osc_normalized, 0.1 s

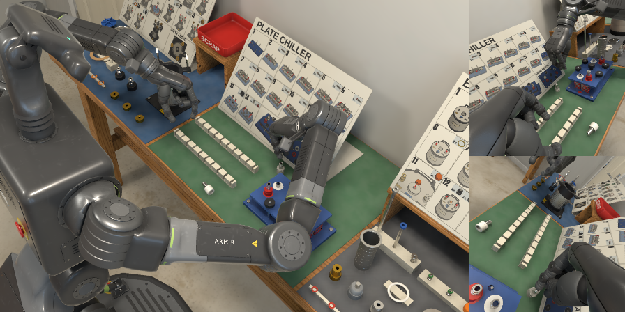R 535 -117 117, 1 2 -100, -4 100 2, 0, tips 14 60 116, 22 44 123, 5 41 120, -10 43 56, -22 42 51. L 381 100 175, -12 -41 -90, -88 47 -9, 23, tips 15 -20 124, 15 -73 125, 6 -43 74, -10 -40 66, -21 -39 59. Base. Camera -105 -747 1103, 41 53 -75, 79 -61 0

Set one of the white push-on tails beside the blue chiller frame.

[0.033, 0.029, -0.007, -0.007, -0.001, 0.058, 1.00, 0.000, 0.000, 0.000, 0.000, 0.000, 0.000, 0.000, 0.000, 0.000, 0.000, 0.000, 0.000, 0.000, 0.000, 0.000, -0.016, -0.090, -0.052, -0.051, 0.036, 0.090, 0.59, 0.000, 0.000, 0.000, 0.000, 0.000, 0.000, 0.000, 0.002, -0.011, 0.000, 0.000, 0.000, 0.000, 0.000, 0.000, 0.000, 0.000, 0.000]
